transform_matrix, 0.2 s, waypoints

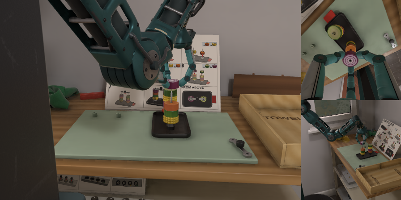R 529 -205 161, 0 0 -100, -92 -39 0, 35, tips 0 -27 152, 21 12 152, -23 13 152. Camera -232 -166 331, 96 3 -28, 3 -100 0
matrix: 0.390 -0.921 0.001 0.529 -0.921 -0.390 0.000 -0.205 0.001 -0.001 -1.000 0.161; gripper: 0.035; thumb: 0.000 -0.027 0.152; index: 0.021 0.012 0.152; middle: -0.023 0.013 0.152

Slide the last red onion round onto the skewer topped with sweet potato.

matrix: 0.390 -0.921 0.002 0.530 -0.921 -0.390 0.000 -0.206 0.001 -0.001 -1.000 0.159; gripper: 0.020; thumb: 0.000 -0.014 0.147; index: 0.006 0.003 0.145; middle: -0.008 0.002 0.145
